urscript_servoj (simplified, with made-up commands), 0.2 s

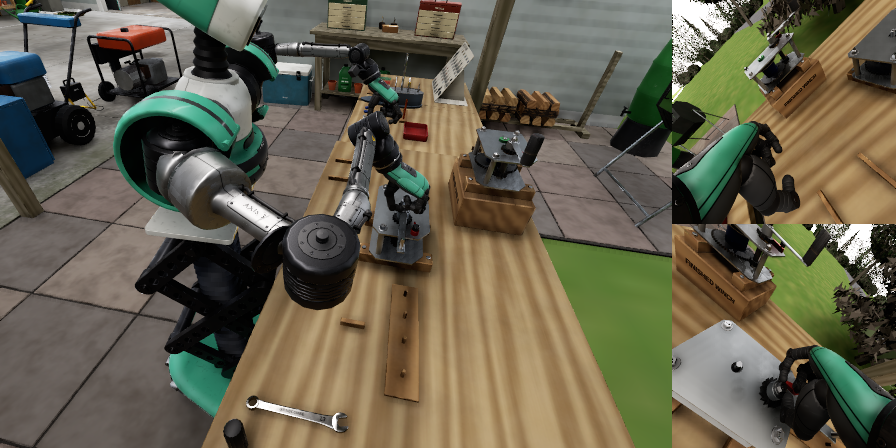R joints 86 42 -78 125 49 -95 82, 458 -72 992, 0 0 -100, 100 -8 0, 1, tips 8 35 107, 25 58 107, 6 44 75, -10 42 67, -21 41 60. L joints 77 97 -65 118 94 -57 1, 445 375 1023, 0 0 -100, -94 34 0, 21, tips 17 -22 107, 17 -72 108, 6 -44 74, -10 -40 66, -22 -39 59. Torso joints 259. Base. Camera 284 -702 1447, 2 78 -62, 100 1 5
right: servoj([1.4955, 0.7323, -1.3609, 2.1747, 0.8566, -1.6497, 1.4304])
right: rq_move(252)
right: set_thumb([0.008, 0.035, 0.107])
right: set_index([0.025, 0.058, 0.107])
right: set_middle([0.006, 0.044, 0.075])
right: set_ring([-0.010, 0.042, 0.067])
right: set_little([-0.021, 0.041, 0.060])
left: servoj([1.3475, 1.6985, -1.1419, 2.0516, 1.6422, -0.9903, 0.0167])
left: rq_move(199)
left: set_thumb([0.017, -0.022, 0.107])
left: set_index([0.017, -0.072, 0.108])
left: set_middle([0.006, -0.044, 0.074])
left: set_ring([-0.010, -0.040, 0.066])
left: set_little([-0.022, -0.039, 0.059])
set_torso([0.259])
set_base([0.000, 0.000, 0.0000])

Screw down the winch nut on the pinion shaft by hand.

right: servoj([1.4949, 0.7298, -1.3628, 2.1723, 0.8546, -1.6488, 1.4313])
right: rq_move(255)
right: set_thumb([0.016, 0.037, 0.105])
right: set_index([0.022, 0.055, 0.105])
right: set_ring([-0.010, 0.042, 0.066])
left: servoj([1.3471, 1.6968, -1.1422, 2.0488, 1.6427, -0.9905, 0.0152])
left: rq_move(200)
left: set_index([0.016, -0.072, 0.108])
left: set_little([-0.021, -0.039, 0.059])
set_base([0.000, 0.000, -0.0001])
